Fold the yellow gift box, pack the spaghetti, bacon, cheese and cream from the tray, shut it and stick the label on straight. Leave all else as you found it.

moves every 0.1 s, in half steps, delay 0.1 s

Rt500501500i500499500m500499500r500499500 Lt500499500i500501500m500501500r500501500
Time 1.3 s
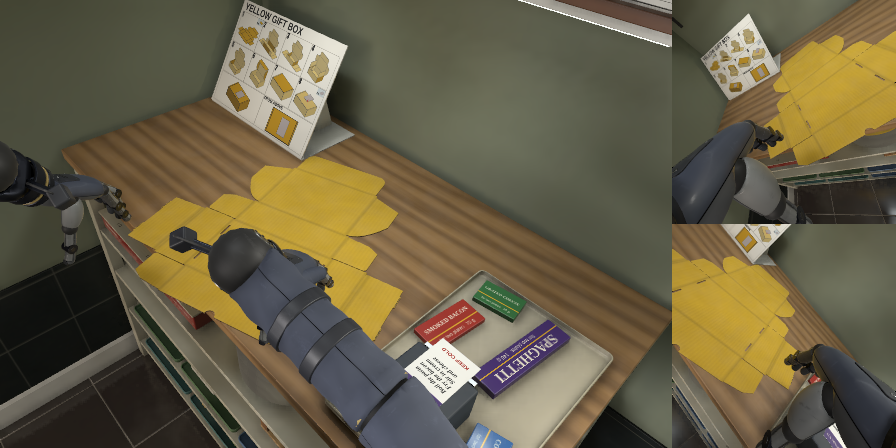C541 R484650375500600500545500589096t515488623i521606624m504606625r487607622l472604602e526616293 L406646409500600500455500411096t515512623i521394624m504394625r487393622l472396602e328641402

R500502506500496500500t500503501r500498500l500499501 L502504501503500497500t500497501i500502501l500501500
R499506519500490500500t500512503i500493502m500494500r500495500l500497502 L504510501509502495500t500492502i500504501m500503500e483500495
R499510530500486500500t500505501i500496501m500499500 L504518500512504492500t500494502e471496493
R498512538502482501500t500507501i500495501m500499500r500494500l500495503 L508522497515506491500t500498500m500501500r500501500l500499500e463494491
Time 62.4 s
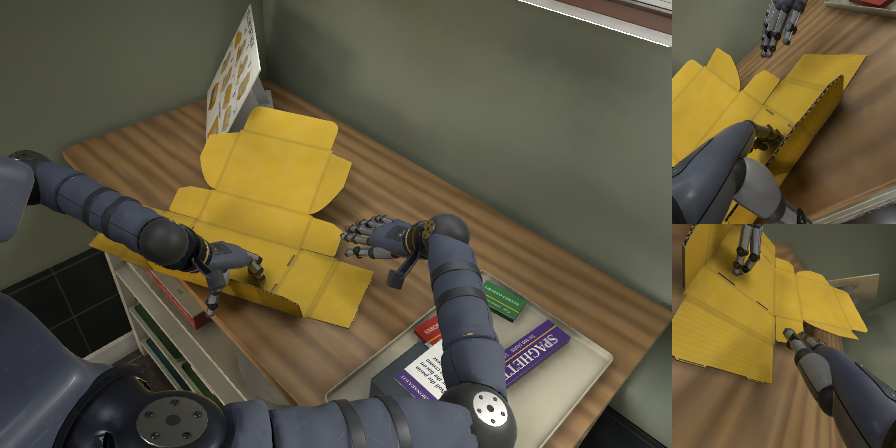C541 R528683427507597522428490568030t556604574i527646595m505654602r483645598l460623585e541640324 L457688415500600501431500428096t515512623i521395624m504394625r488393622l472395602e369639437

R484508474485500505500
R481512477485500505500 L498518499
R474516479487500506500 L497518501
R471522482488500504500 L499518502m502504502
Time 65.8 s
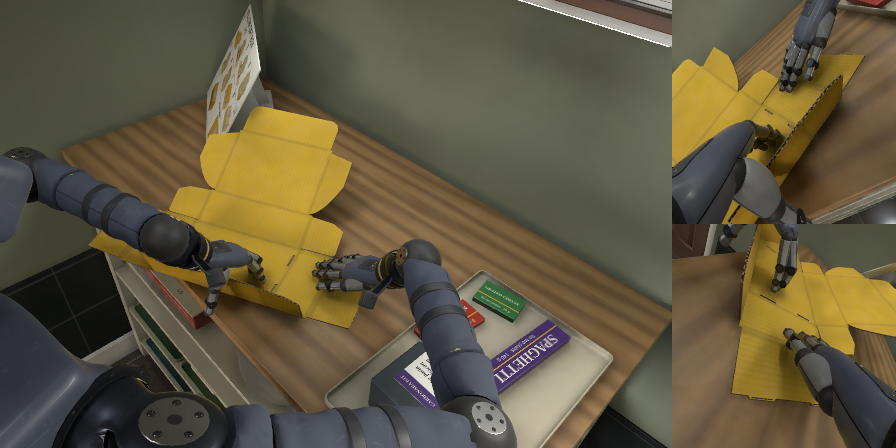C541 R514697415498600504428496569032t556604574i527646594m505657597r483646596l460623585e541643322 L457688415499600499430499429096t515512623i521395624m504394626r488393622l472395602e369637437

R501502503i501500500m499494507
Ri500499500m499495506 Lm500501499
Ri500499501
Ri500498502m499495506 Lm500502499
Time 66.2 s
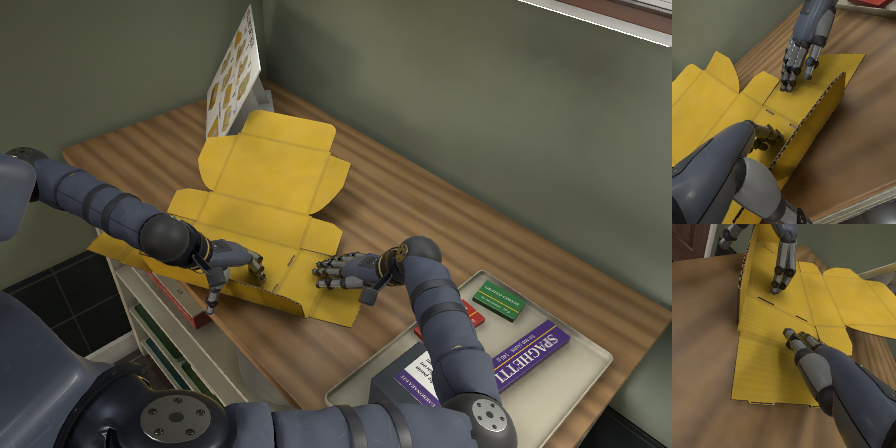C541 R514696416498600502428497569031t556604574i527645596m504655600r482645598l460623585e541643322 L457688416499600500430499429096t515512623i521395624m504392625r488393622l472395602e368637437

Ri500499501m499494506 Lm500502500
Rm499493507 L500502500
hold
Rm499493508 Lm500502501
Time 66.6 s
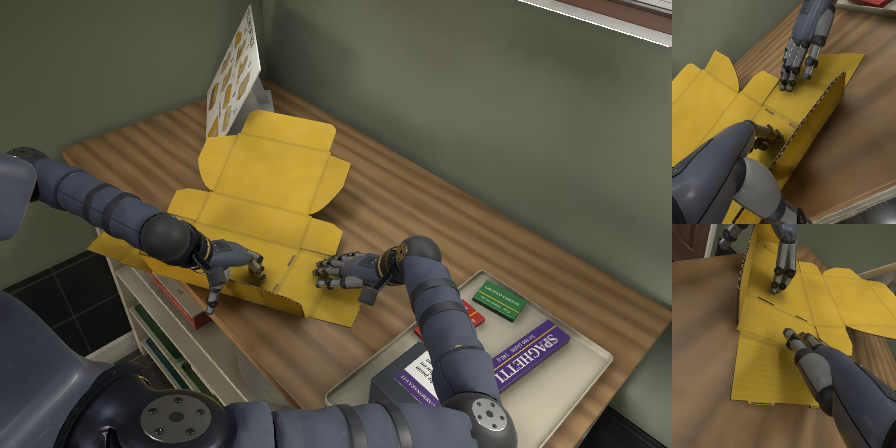C541 R514696416498600502428497569030t556604574i527643597m504655600r482645598l460623585e541643322 L457688416499600499430499429096t515512623i521395624m504393625r488393622l472395602e368637437

hold
Lm500503501
R501510496495500496500m500492508
R501512496m500492509 L500504500
R501514496 L500506500
R502518494m500491510 L502508501
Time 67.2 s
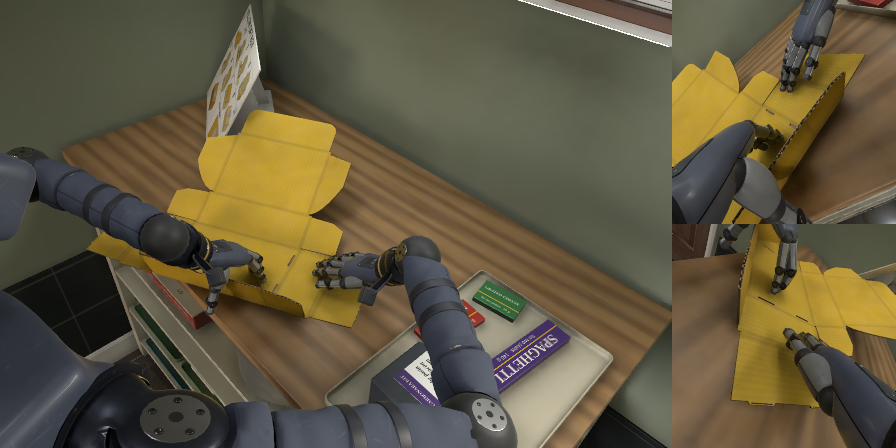C541 R514696416499600503428497569030t556604574i527643597m504655600r482645598l460623585e541643322 L457688416499600500430499429096t515512623i521395624m504393625r488393622l472395602e368637437

R501518492494502498500
R499516491493504497500 L500508500m501503501
R499514487493506495500m501490511r501500500
R497514481493506495500m502489512 Lm501503501
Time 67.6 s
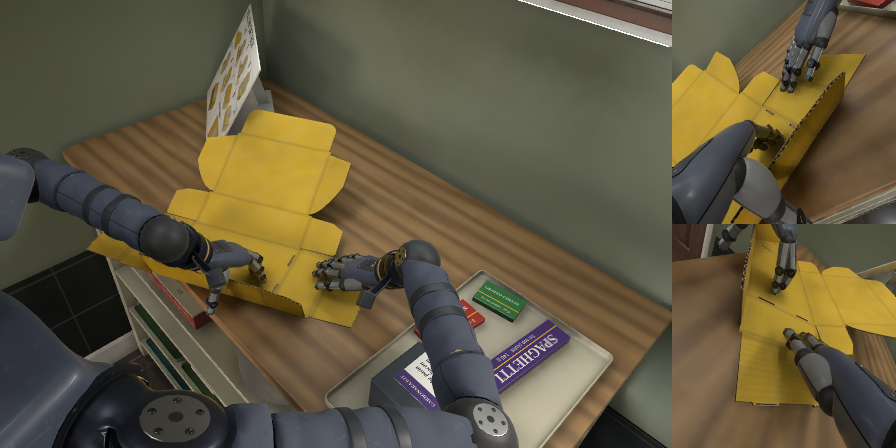C541 R513696415498600503429496571031t556604574i527644596m503656599r482645597l460623585e541643321 L457688416500600500430500429096t515512623i521395624m504393625r488393622l472395602e369638437

R496514479493508497500
R495514474493510497500
R495514474493512495500i500499501m504486514
R494514472493512495500r500499501 Lm500503501
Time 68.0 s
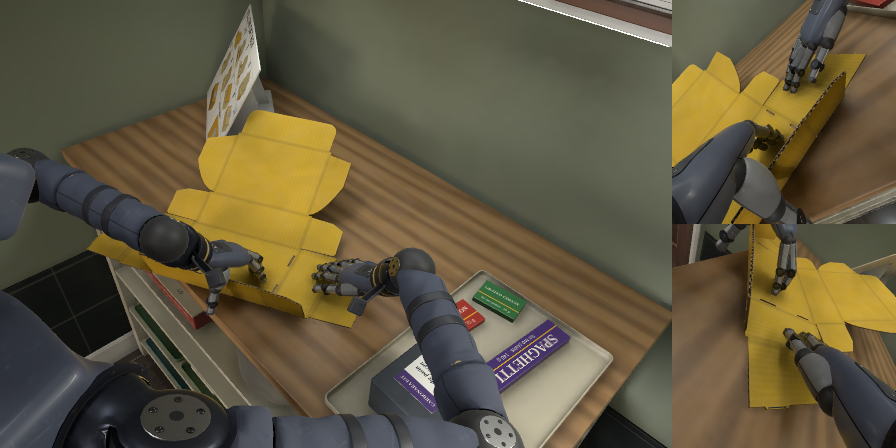C541 R512696411498600503435496576031t556604574i527644596m502656598r482645597l460623585e542642317 L457688416500600500430500429096t515512623i521395624m504393625r488393622l472395602e368638437

R494514472493512497500i500499502m505486514
R495514470493512497500m505485515
R494514472493510497500m505485515
R495514474493510497500
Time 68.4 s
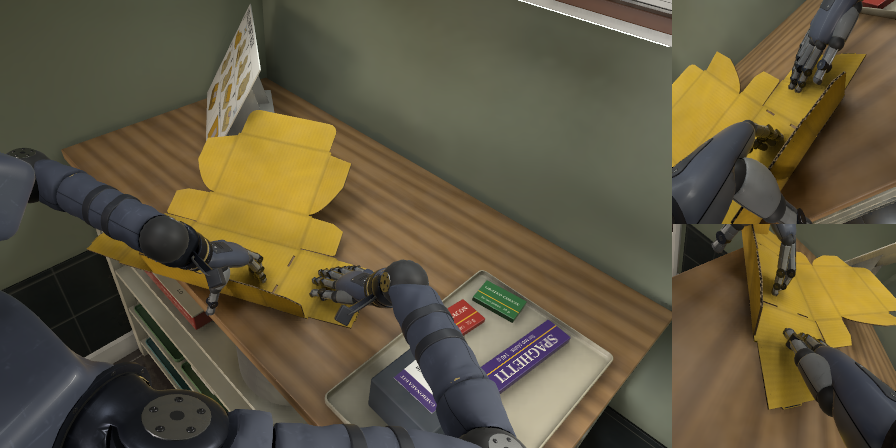C541 R510696407499600504443496582030t556604574i526644597m504655599r482645597l460623585e543641311 L457688416500600500430500429096t515512623i521395624m504394625r488393622l472395602e369638437

R496514477491510496500m504484515
R495516481491508496500i501499501
R495516485m503483516
hold
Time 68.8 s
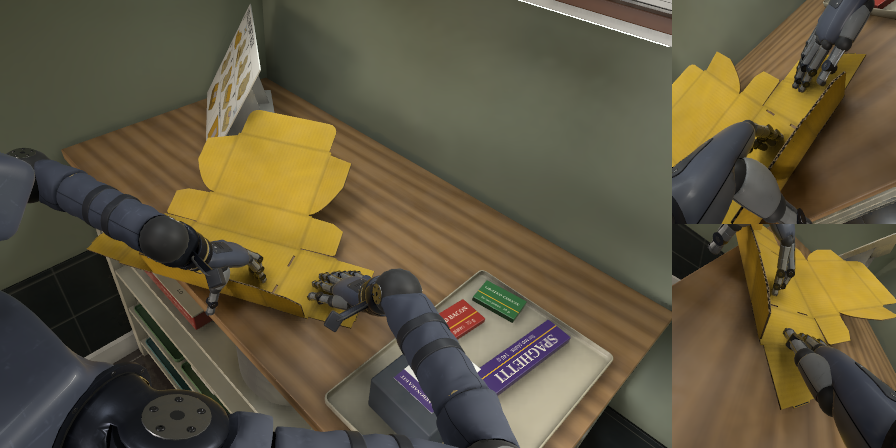C541 R509696404499600504449496586030t556604574i527643597m504655600r482644597l460623585e544640307 L457688416500600500430500429096t515512623i521395624m504393625r488393622l472395602e369638437

Rm504483516 Lm500504501
Ri500500499m504482517
Ri500501499
Ri500500499
Rm504481517
Ri500499500m504481518 Lm500503502
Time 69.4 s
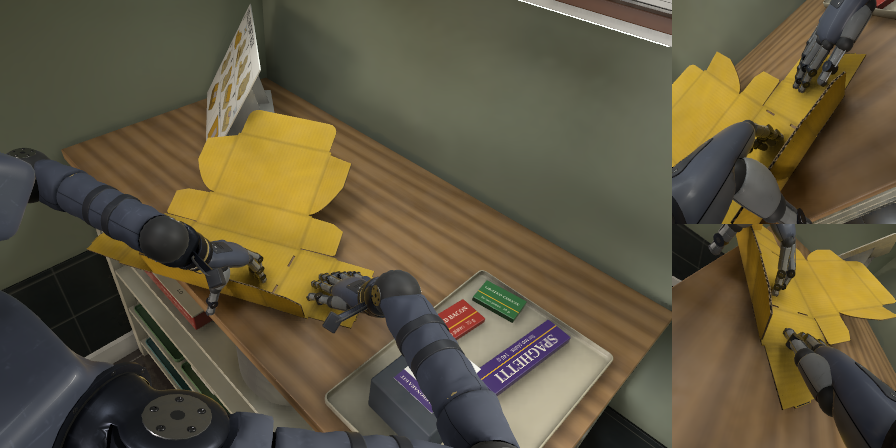C541 R509696404499600504449496586030t556604574i527643597m504655600r482644597l460623585e544640306 L457688416500600500430500429096t515512623i521395624m504394625r488393622l472395602e369638437

hold
Rm505480518
Ri500500501 L500510500
L500516500
Rm505480518 L500520500
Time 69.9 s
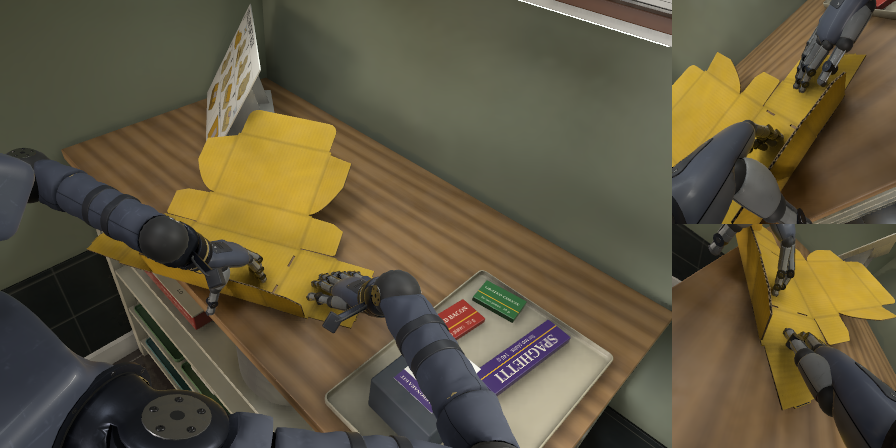C541 R508696404499600505449496586030t556604574i527643597m504654601r482644597l460623585e544640306 L457688416500600501430501429096t515512623i521395624m504394626r488393622l472395602e369638437

L500520500
R503518493 L500522500m501503501
Ri500500499m505480517
L498522499
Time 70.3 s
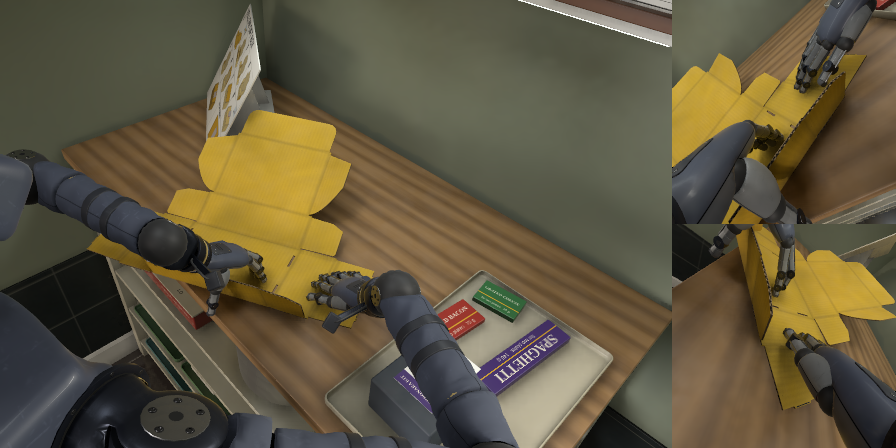C541 R508696404499600505450496586029t556604574i527643597m504654601r482644597l460623585e544639306 L457688416502600502430503429096t515512623i521395624m504394625r488393622l472395602e368638437

hold
Ri500501500m505480517
Lm501503502
hold
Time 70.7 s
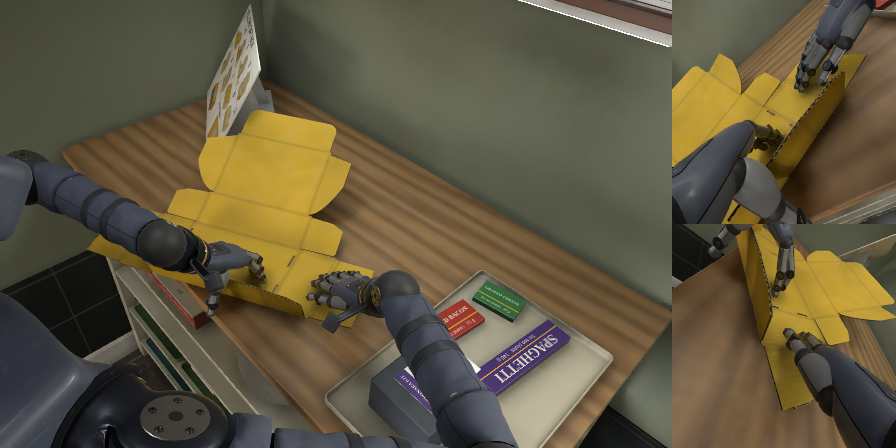C541 R508696404499600505449495586029t556604574i527644596m504653602r482644597l460623585e544639306 L457689416502600502430503429096t515512623i521395624m504394625r488393622l472395602e368639437

R505516493
R508508490 L499522502
R515500491 L499524502
R519494495 L500524500
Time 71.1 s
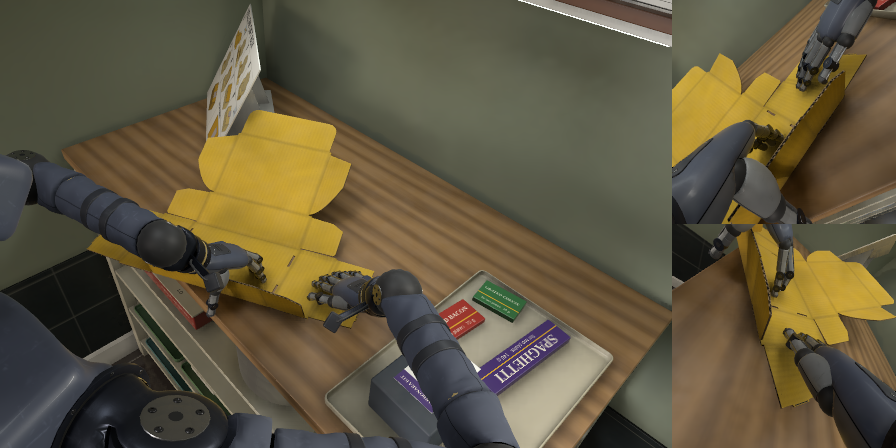C541 R509695403499600504449496586028t556604574i527644597m507651605r482644597l460623585e544639306 L457689416502600503430503429096t515512623i521395624m504394625r488393622l472395602e368639437

R522490498493500497500
R523490503m500487510
R526494510m500490507
R533500524497498497500m498494504 L499524502
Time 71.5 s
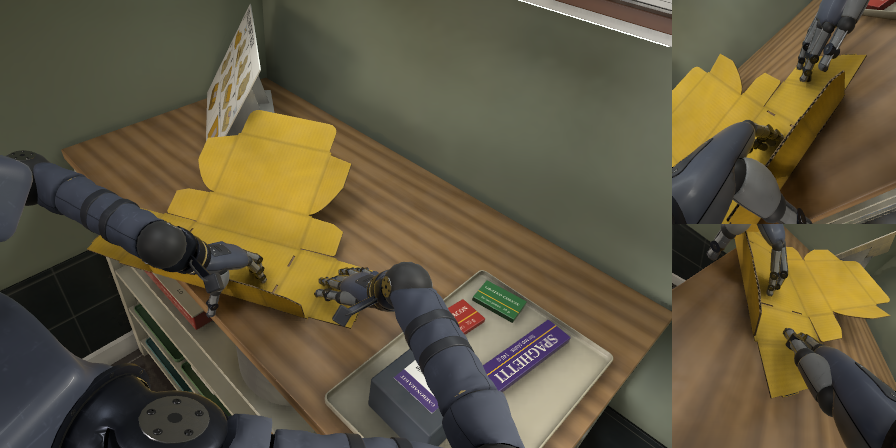C541 R513691402500600503449498586022t556604574i527644597m510638615r482644597l460623585e544638305 L457689416502600503430504428096t515512623i521395624m504394625r488393622l472395602e368639437

R543506539501496498500m497499501e500500532 Lm501503503
R551506555503492497500m496502499 L499526502
R558506571507490494500m496504498
R560506582509490493500m496505496
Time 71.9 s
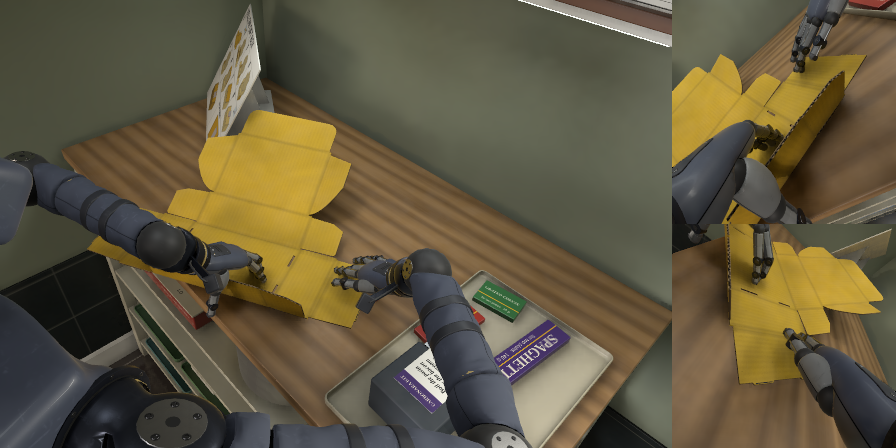C541 R522691411502600505445497583022t556604574i527644597m508638616r482644597l460623585e544638311 L457689416503600503430504429096t515512623i521395624m504394625r488393622l472395602e368639437

R557506583511490494500m496509492
R551506581511488494500m498510491 Lm501502502
R542506577511490494500m499510491
R533508574511492494500m500506493e476506566 Lm501501502
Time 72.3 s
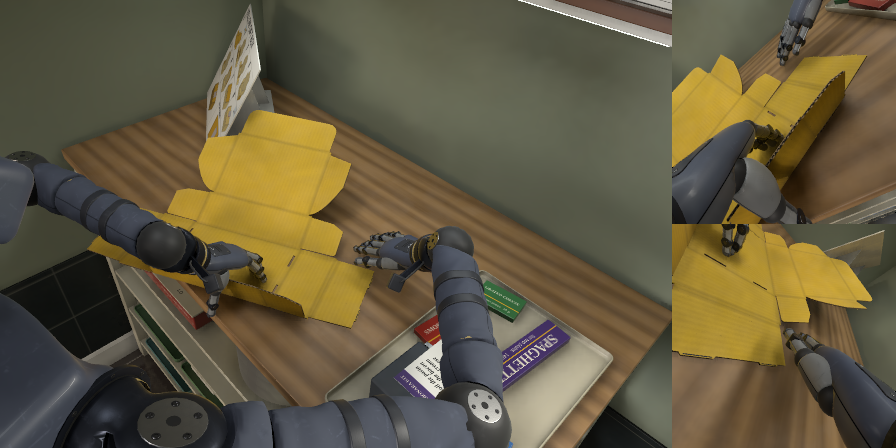C541 R533692429505599514438493578027t556604574i527644597m504649607r482644597l460623585e541642326 L457689416503600503430504429096t515512623i521395624m504394625r488393622l472395602e368639437

R523510572511492494500e474504565
R511512574513492494500e470508563
R505514573513492494500
R499514571513494494500
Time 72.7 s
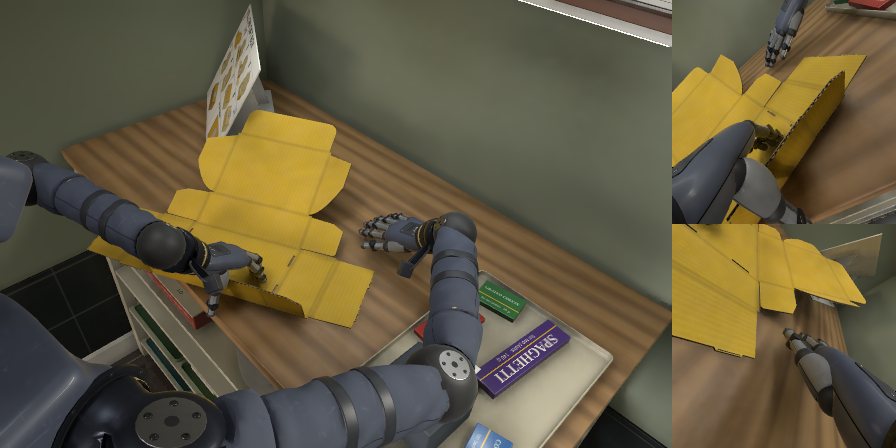C541 R537694444508597523432488573029t556604574i527644597m504653602r482644597l460623585e535644341 L457689416503600503430504429096t515512623i521395624m504394625r488393622l472395602e368639437

R494516564512494496500 Lm501501502
R487514555510494497500
R479512546505494498500
R473510541505496498500
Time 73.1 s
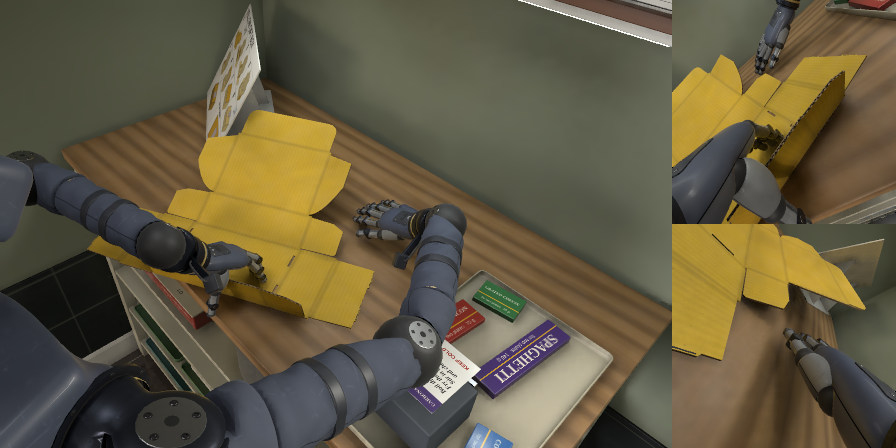C541 R535696457509595531429484568029t556604574i527644597m504653602r482644597l460623585e526646354 L457689416503600503430504429096t515512623i521395624m504394625r488393622l472395602e368639437

R467510539504496500500
R461510538503496499500 Lm501500502
R456510539503496499500
R458510535
